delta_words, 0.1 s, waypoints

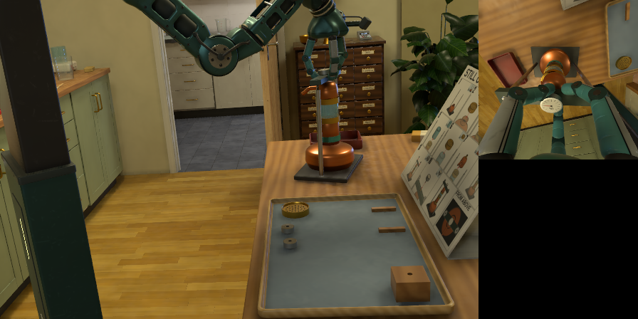R 204 231 1356, 0 100 0, -80 0 -60, 24, tips 0 -15 151, 13 8 150, -26 15 153. Base. Camera 484, -3 30 95, 100 9 0

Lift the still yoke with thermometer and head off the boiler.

R left 2 up 14 tipaway 0 close 15t499514493i484493491m528482484 B500500500
